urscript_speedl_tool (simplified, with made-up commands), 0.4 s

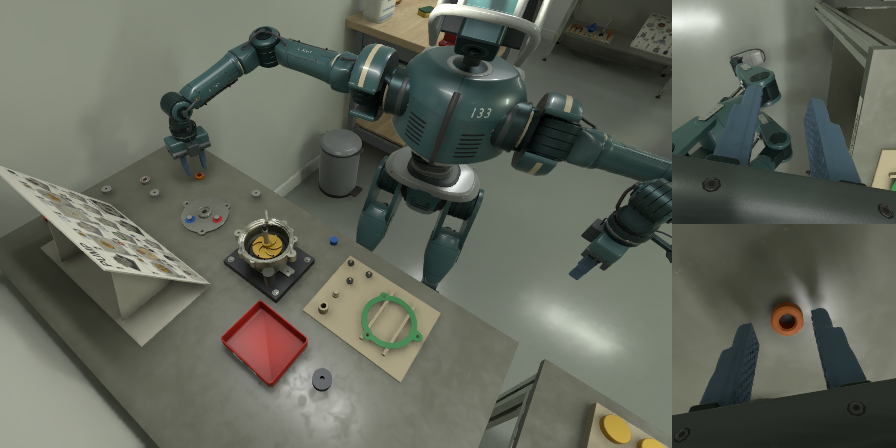R -383 738 803, -1 100 0, 78 1 63, 40. L 558 596 393, 0 100 1, -77 1 -64, 32. Base. Camera 777, 5 77 63, 100 -6 0

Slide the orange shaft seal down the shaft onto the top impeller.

right: speedl(in_tool([-0.005, 0.003, 0.008, -0.01, 0.00, 0.00]), a=5)
right: rq_move(162)
left: speedl(in_tool([0.000, 0.000, 0.000, 0.00, 0.00, 0.00]), a=5)
left: rq_move(180)
set_base([0.000, 0.000, 0.000])
